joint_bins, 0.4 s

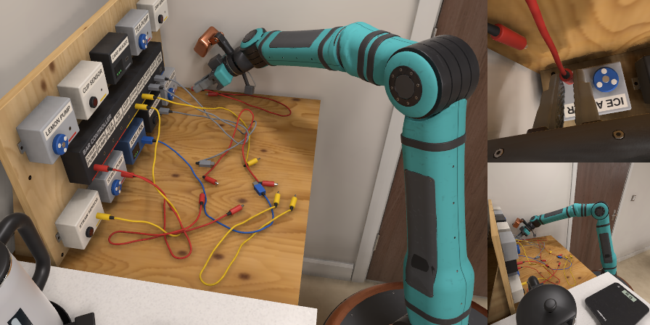R joints 69 14 98 59 44 -85, 482 -732 52, 75 -28 -60, 35 94 0, 11. Camera 555 428 738, -13 -75 -65, -98 18 -1

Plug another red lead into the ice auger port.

124 132 122 126 126 133 0
